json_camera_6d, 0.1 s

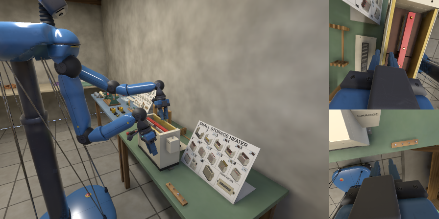R -62 230 941, 29 91 29, 54 9 -84, 27. L -1 57 1185, 17 99 2, -86 16 -48, 26. Base. Camera 708, 0 -95 -32
{"right": {"position": [-0.062, 0.230, 0.941], "rotation": [0.790, -0.402, 0.463, 0.539, 0.093, -0.837], "gripper": 0.027}, "left": {"position": [-0.001, 0.057, 1.185], "rotation": [0.478, -0.061, -0.876, -0.862, 0.158, -0.482], "gripper": 0.026}, "base": [0.000, 0.000, 0.000]}

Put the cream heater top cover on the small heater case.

{"right": {"position": [-0.062, 0.230, 0.941], "rotation": [0.789, -0.402, 0.464, 0.539, 0.092, -0.837], "gripper": 0.027}, "left": {"position": [-0.001, 0.044, 1.181], "rotation": [0.478, -0.060, -0.876, -0.862, 0.156, -0.481], "gripper": 0.026}, "base": [0.000, 0.000, 0.000]}
